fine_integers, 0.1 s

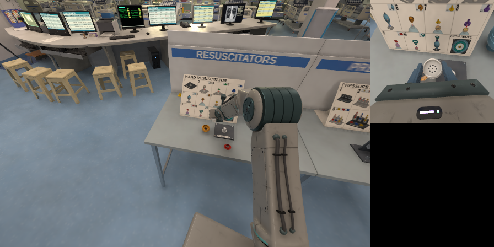R 700 297 139, 62 28 -73, 40 -92 -1, 49. Base. Camera -2 184 735, 65 30 -69, 42 -91 0
70030,29742,13926,-27205,-5586,-10748,4872,0,0,0

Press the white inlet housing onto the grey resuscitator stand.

71435,25273,12410,-27498,-4901,-10868,3683,-1,0,3
